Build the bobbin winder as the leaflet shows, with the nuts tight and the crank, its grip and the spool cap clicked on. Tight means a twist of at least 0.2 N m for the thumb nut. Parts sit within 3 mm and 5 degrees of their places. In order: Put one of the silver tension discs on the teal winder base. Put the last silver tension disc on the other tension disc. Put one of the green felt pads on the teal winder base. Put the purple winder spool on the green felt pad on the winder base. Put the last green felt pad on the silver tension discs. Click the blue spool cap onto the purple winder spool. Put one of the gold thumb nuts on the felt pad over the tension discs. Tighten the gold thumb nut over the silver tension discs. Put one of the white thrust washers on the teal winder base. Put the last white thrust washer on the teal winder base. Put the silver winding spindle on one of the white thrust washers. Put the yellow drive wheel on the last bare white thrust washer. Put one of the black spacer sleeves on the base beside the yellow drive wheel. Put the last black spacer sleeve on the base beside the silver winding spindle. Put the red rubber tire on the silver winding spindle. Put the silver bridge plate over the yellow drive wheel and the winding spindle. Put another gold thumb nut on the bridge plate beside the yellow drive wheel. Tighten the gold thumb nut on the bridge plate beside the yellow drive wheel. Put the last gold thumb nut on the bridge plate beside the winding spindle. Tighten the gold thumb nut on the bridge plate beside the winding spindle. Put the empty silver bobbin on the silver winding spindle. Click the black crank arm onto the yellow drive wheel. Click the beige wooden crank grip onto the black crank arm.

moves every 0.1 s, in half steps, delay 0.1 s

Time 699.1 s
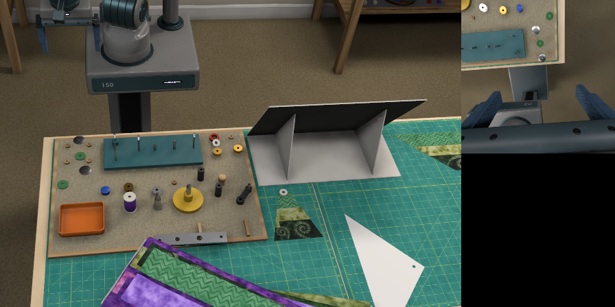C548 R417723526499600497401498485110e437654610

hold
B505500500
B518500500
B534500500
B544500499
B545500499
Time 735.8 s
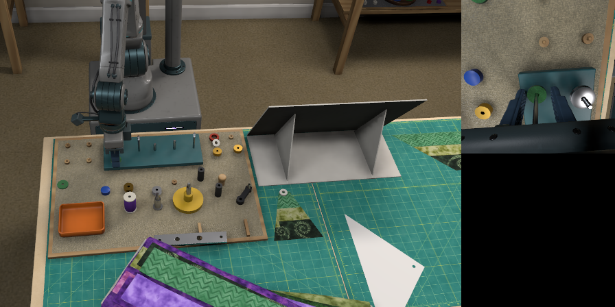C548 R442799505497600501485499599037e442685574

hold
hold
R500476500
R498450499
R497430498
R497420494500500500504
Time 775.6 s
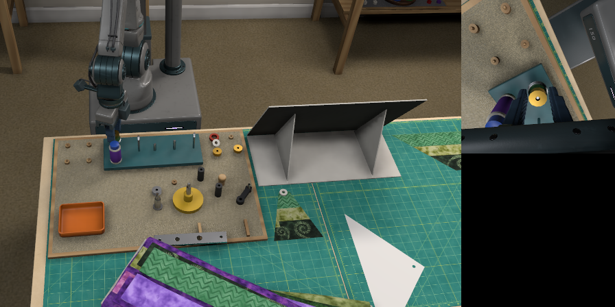C548 R439792519497600502504498600032e441684593

R501498498500384500500
R501498498500384500500
R501500498500384500500
R500500500500384500500
R502500501500384500500
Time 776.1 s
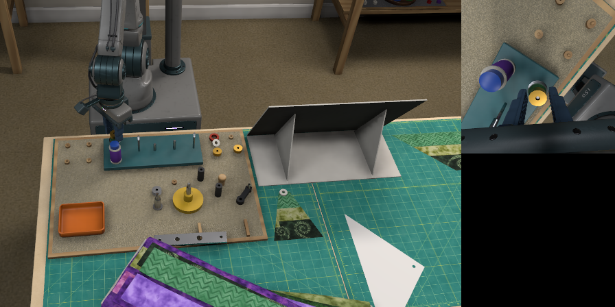C548 R440792520497600498415498552032e440684593

R502500501500384500500
R502500501500384500500
R502498501502386501500
R500498500502386501500
R500500500500384500500
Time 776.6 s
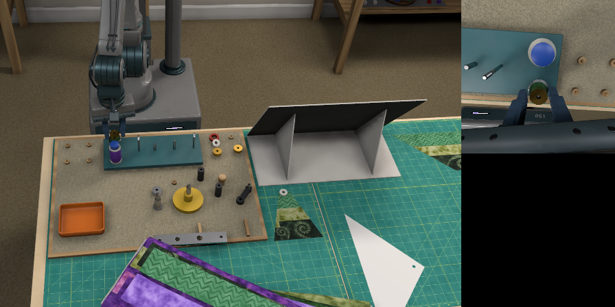C548 R439791521499600497408498461032e439684593

R500500500500384500500
R500500500500384500500
R498500499500384500500
R498500499500384500500
R499500502500384500500
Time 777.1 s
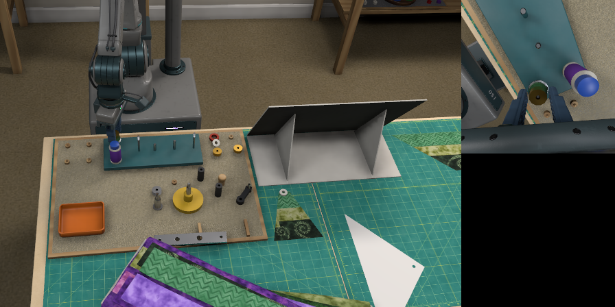C548 R438791521503600498500498400032e438684593

R500500500500384500500
R500500500500386500500
R500500500500386500500
R499500502500392500500
R497500501500430500500
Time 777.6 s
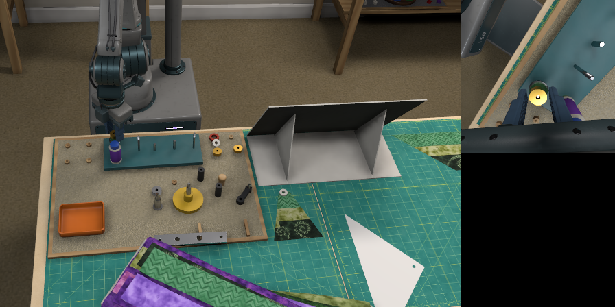C548 R438791520503600502586498448032e437684593

hold
hold
R500500500500500500500
hold
R500500500500500500483
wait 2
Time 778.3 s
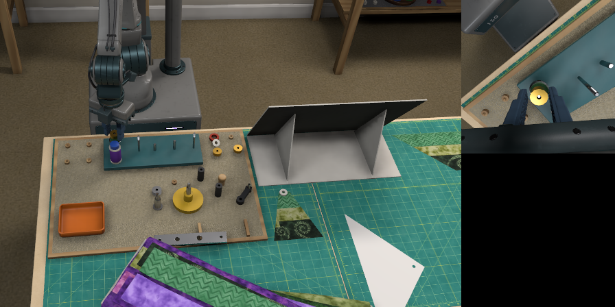C548 R438791519503600502591498459025e437684593

hold
R499500502500508500500
R499500502500548500500
R497498501500590500500
R497500501500612500500
